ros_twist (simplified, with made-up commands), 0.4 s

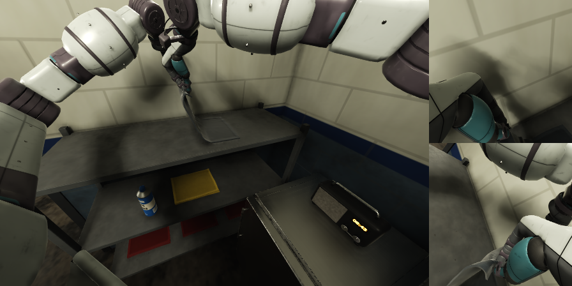R 586 372 1447, 40 -9 -91, 25 97 2, 0, tips 21 53 153, 24 74 155, 9 56 79. L 731 504 1460, 23 -21 -95, -76 -65 -3, 0, tips 22 -43 154, 26 -63 155, 9 -56 78. Head 25 33. Camera 117 37 1563, 76 35 -54, 42 -91 0

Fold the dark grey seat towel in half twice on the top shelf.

right_twist: {linear: {x: 0.002, y: -0.004, z: -0.001}, angular: {x: 0.00, y: 0.00, z: 0.00}}
right_gripper: {position: 0.001}
right_thumb: {thumb_x: 0.000, thumb_y: 0.000, thumb_z: 0.000}
right_index: {index_x: 0.000, index_y: 0.000, index_z: 0.000}
right_middle: {middle_x: 0.000, middle_y: 0.000, middle_z: 0.000}
left_twist: {linear: {x: 0.000, y: -0.001, z: 0.000}, angular: {x: 0.00, y: 0.00, z: 0.00}}
left_gripper: {position: 0.000}
left_thumb: {thumb_x: 0.000, thumb_y: 0.000, thumb_z: 0.000}
left_index: {index_x: 0.000, index_y: 0.000, index_z: 0.000}
left_middle: {middle_x: 0.000, middle_y: 0.000, middle_z: 0.000}
head: {pan: 0.00, tilt: 0.00}
